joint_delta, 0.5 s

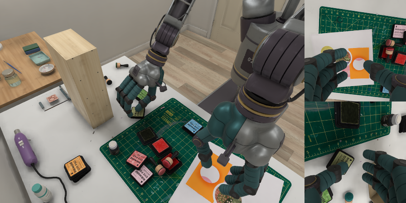R joints -15 56 -21 84 -33 13 41, 950 -193 58, 51 -7 -86, 85 -14 51, 39, tips 0 -34 232, 37 33 234, 0 33 234, -37 32 235. L joints -2 66 -10 33 -12 73 97, 979 259 185, 13 1 -99, 13 -99 1, 44, tips 0 38 232, 37 -35 235, 0 -35 235, -37 -35 234. Torso joints 18. Camera 1273 311 707, -46 -52 -72, -74 67 -1

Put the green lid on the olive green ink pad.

R541473569464544621467507t500494502i500503500m500503500r500504500 L499499500503499497501501t500500500i500500500m500500500r500500500
